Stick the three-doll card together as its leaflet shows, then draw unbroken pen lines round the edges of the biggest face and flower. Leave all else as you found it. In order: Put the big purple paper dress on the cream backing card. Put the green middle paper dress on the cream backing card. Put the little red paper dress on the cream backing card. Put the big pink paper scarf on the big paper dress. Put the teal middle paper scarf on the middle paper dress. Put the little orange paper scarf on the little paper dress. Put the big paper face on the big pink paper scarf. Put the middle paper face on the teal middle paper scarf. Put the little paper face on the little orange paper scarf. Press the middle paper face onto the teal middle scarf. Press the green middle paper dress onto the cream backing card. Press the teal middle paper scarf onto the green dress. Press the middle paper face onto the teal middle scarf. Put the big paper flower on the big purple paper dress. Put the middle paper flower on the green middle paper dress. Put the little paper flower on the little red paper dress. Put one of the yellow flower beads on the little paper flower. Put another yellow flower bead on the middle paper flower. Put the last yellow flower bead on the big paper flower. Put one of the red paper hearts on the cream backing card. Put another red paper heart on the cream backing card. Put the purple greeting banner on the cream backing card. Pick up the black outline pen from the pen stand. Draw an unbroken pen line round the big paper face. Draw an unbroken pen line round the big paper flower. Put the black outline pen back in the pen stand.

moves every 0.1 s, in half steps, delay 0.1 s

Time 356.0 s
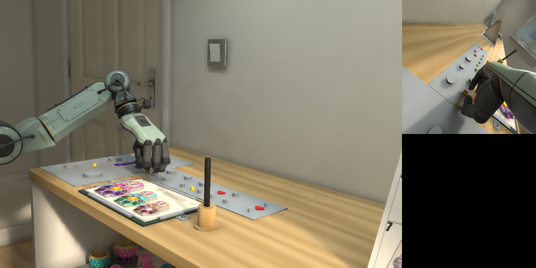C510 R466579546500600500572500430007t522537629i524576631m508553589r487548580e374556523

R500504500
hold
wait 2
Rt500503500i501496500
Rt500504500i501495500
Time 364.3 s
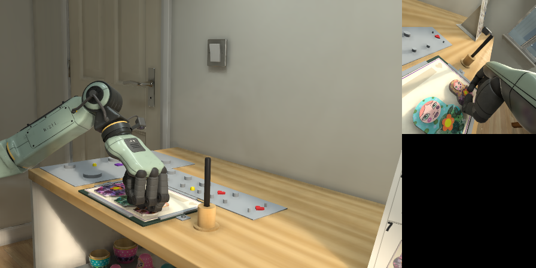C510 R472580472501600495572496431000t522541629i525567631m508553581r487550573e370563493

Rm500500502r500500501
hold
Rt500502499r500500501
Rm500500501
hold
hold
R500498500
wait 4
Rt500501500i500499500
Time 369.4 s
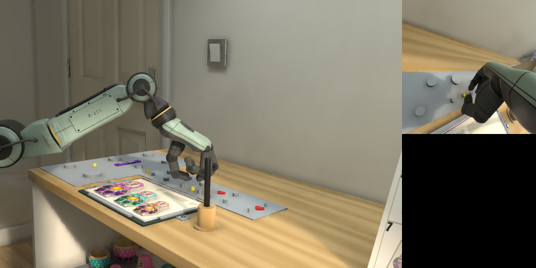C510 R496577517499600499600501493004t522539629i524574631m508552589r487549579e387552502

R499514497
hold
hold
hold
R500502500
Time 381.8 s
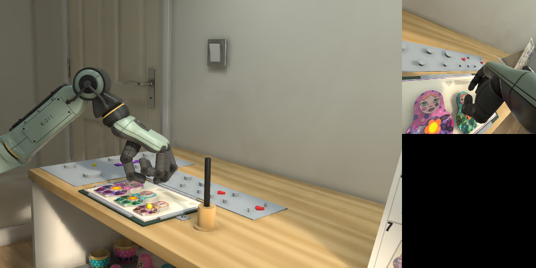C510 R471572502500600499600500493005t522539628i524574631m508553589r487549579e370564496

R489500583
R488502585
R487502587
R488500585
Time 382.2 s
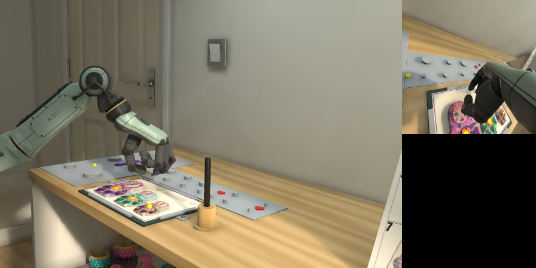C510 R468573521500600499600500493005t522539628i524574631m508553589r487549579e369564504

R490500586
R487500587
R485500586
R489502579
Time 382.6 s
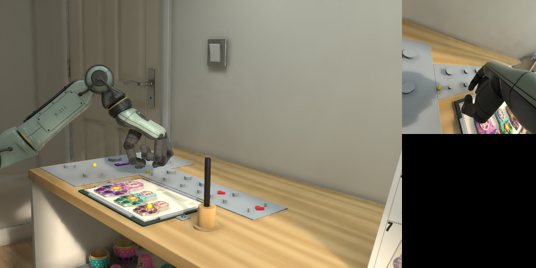C510 R465573540499600499600500493005t522539628i524574631m508553589r487549579e369562512

R490506566
R493518543
R496528522
R498526508
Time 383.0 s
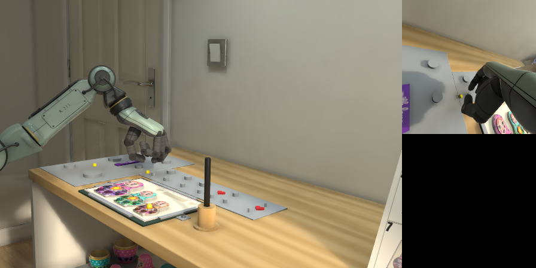C510 R463576552499600499600501493005t522539628i524574631m508553589r487549579e367562516

R499516502
R498508499
hold
R500500500
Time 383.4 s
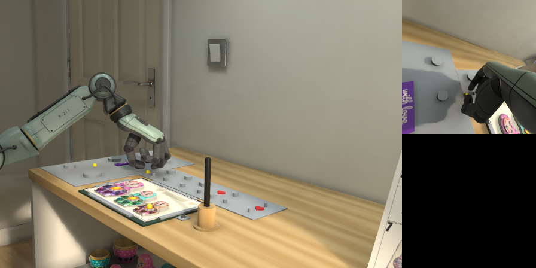C510 R463579553499600499600500494005t522539628i524574631m508553589r487549579e366563515

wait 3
R502502501
R502506501
R499508502
R499508502
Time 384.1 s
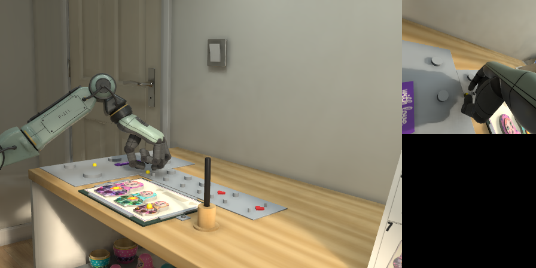C510 R464580553500600499600500494005t522539628i524574631m508553589r487549579e366563515

R500508500
R500506500
R500504500
R500502500
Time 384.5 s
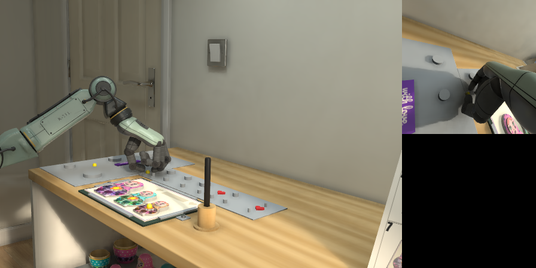C510 R464581553499600499600500494005t522539628i524574631m508553589r487549579e366563515

hold
hold
Rt500501500i501498499
Rt500504500i501494499
Rt500504500
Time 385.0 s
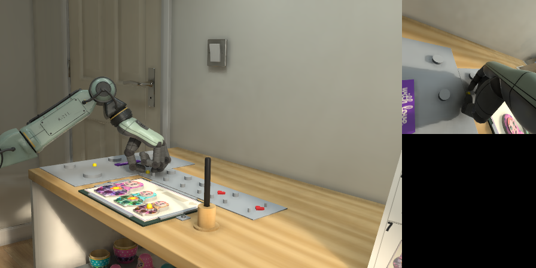C510 R464582553500600499600500494002t522540628i524571630m508553589r487549579e366563515

Rt500504500i500495500
Rt500503500i500496500
Rt500499500i500499500
Rt500501498i500498498m500500499r500500499
Rt500502498m500500496r500500496
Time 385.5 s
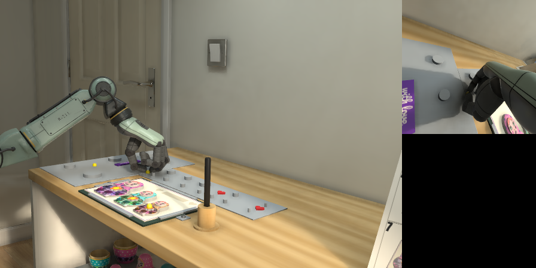C510 R464581553500600499600500494000t522543628i525568631m508553589r487549579e366563515

Rt501503499i501496499
Rm500500496r500500496
Rt500503499m500500496r500500497
Ri500496498m500500496r500500497
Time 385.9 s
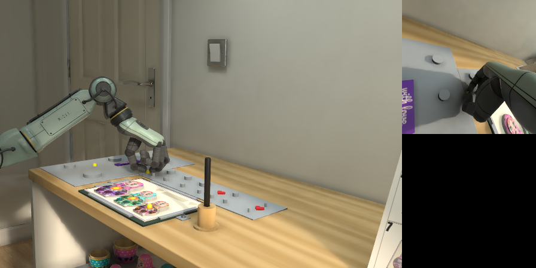C510 R464581553500600499600500494000t523543629i525567631m508553583r487549574e366563515

Rm500500496r500501497
Rm500500496r500501497
R500496500
R500492500m500501498r500501498
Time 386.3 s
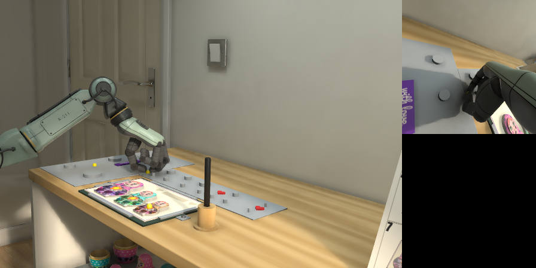C510 R464581553499600499600501494000t522543629i525567631m508553578r487550570e366563515

R500486500i501497499
R498484499t500502499i500498499m500500501r500500501
R498482499m500499503
R500478496r500500503
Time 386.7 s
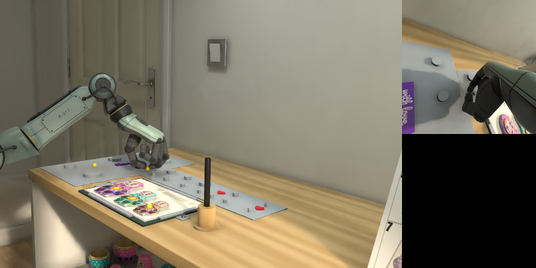C510 R463578553500600499600500494000t522543629i524567631m508553579r487550570e367562515

R502478483m500500503r500500502
R500480467
R500488449
R501496434
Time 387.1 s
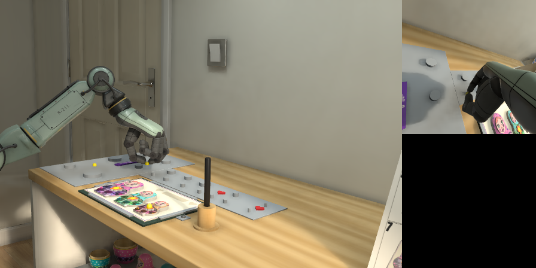C510 R464574546500600499600500494000t522543629i524567631m508553582r487550572e367563513

R499500424
R498500421
R498500417
R501498416
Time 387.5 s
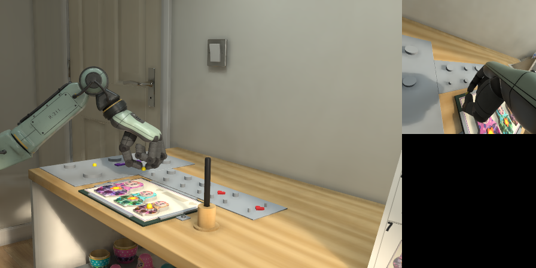C510 R463574529500600499600500494000t522543629i524567631m508553582r487550572e365565505

R500498418t501503499i501496498m500500499
R500500418t501504499r500500499
R501500416m500500498r500500498
R501500416m500500498
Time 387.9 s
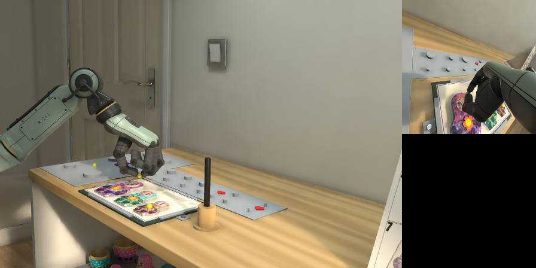C510 R463574510500600499600500494000t523543629i525567631m508553581r487550571e364566498

R501500420t500504498m500500498r500501498
R499502428
R499500437
R500500449
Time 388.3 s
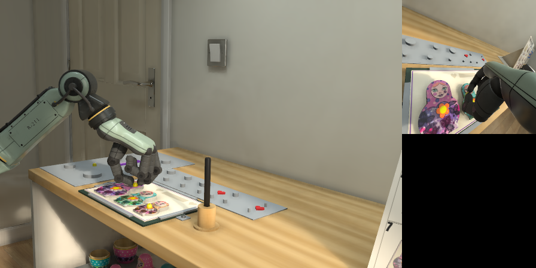C510 R463574494500600500600500494000t522543629i525567631m508553579r487551570e363567492

R501506465
R501512480
R499514493t500503498i500497498
R498510499i500498499m500500501r500499502
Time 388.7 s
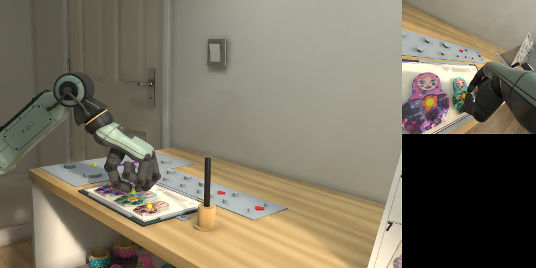C510 R463576488499600499600501494000t522543629i525567631m508553579r487551570e362567490

R500508500m500500502
R500506500r500499502
Rm500500502
hold
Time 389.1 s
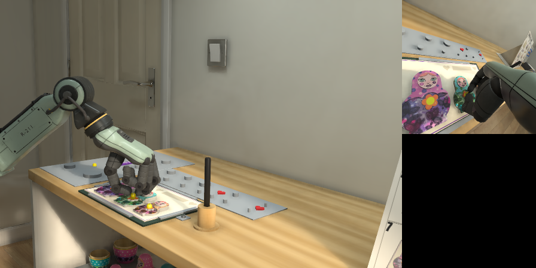C510 R463577488500600499600500494000t522543629i524567631m509553581r487550572e362568490

hold
R500502500
hold
R499502502
R499502502
R499504502
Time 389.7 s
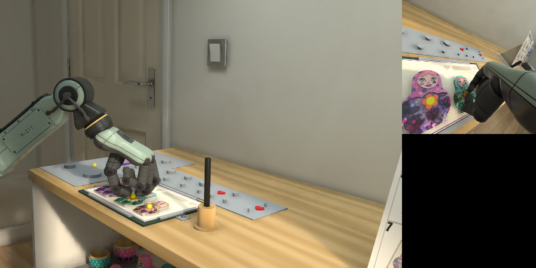C510 R463578489500600499600500494000t522543629i524567631m509553582r487550572e361568490

hold
hold
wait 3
R500502500
R500504500
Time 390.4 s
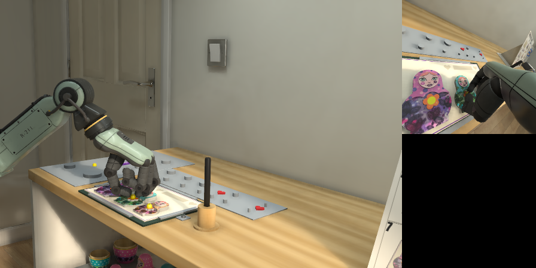C510 R463578489500600499600500494000t522543629i524567631m509553582r487550572e361568490

hold
R498504499
hold
hold
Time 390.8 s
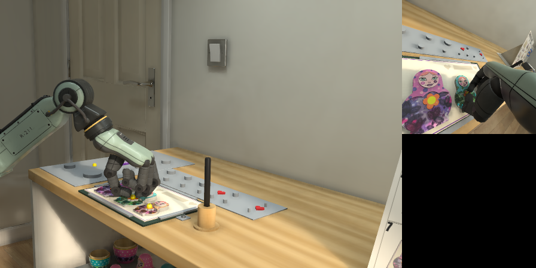C510 R463578489500600499600500494000t523543629i525567631m509553581r487550572e361568490

hold
Ri501496499
Rt501503499m500500499
Rt501504499i501496498m500500498r500500499
Rr500501498
Rm500501498
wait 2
Rt500503499
R500502500i500497499m500499501r500500501
R500500500t500502499m500499502r500499502
R499498502m500499503
Rr500499502
R500498500m500500502
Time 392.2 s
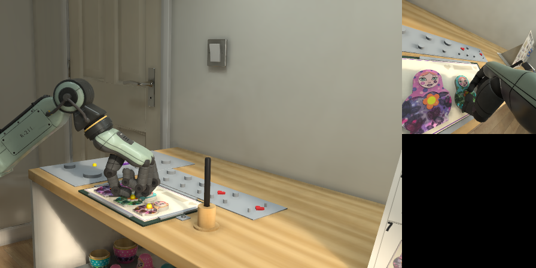C510 R463578489499600499600500494000t522543629i525567631m509552582r487550572e361568490

Rt501502499r500500502
R500498500m500500502
hold
Ri500498499
Rr500499501
hold
Rt500501499i500499499
Rt500501500i500499500r500501500
Rt500499500i500501500r500501499
hold
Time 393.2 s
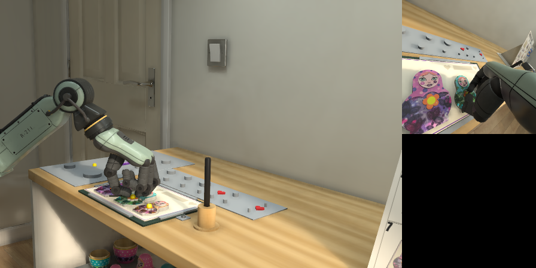C510 R463578489500600499600500494000t522542629i524567631m509552584r487549575e361568490

Rt500498500i500502500
Rt500496500i499506500m500500502r500499503
Rm500500503r500499504
Rt500499500r500499504
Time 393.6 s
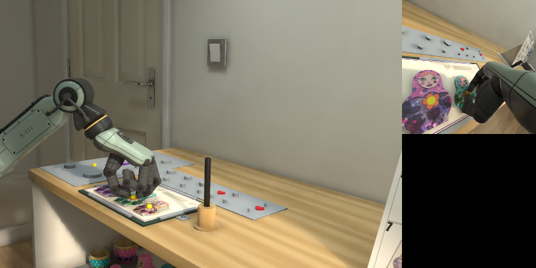C510 R463578489500600499600500494004t522539629i524573631m509552586r487549577e361568490

Rm499500503r500500503
hold
Rm500500502r500500501
hold
Rm500500501
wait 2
R500496500
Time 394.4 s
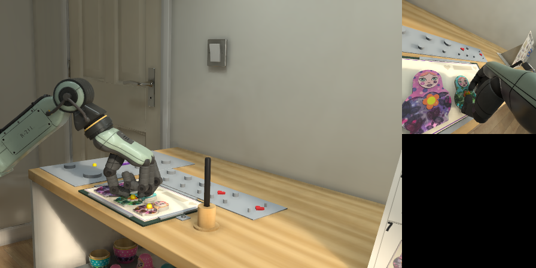C510 R463578489500600499600500494004t522539629i524574631m508552589r487549580e361568490

R500490500
R500486500
R497484501
R499484502
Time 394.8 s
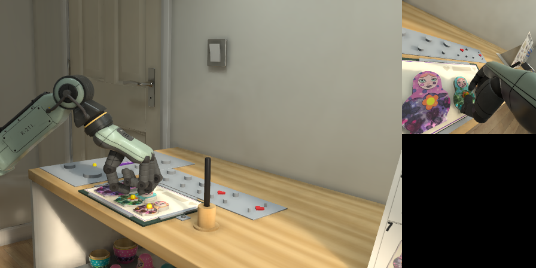C510 R463575489500600499600500494004t522539629i524574631m508552589r487549580e362567490

R499486506
R490492520500502500500
R483496534500504500500
R477496547500506500500
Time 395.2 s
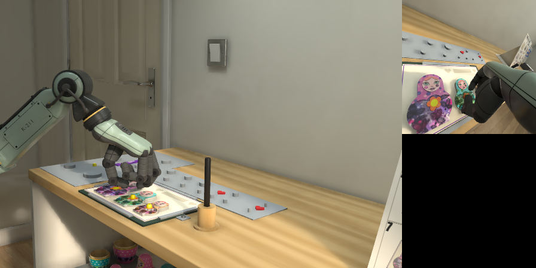C510 R461573493500600499600500492004t522539629i524574631m508552589r487549580e362568492

R472498558500506500500
R465502568500506500500
R462500575500506500500
R458500577500506500500
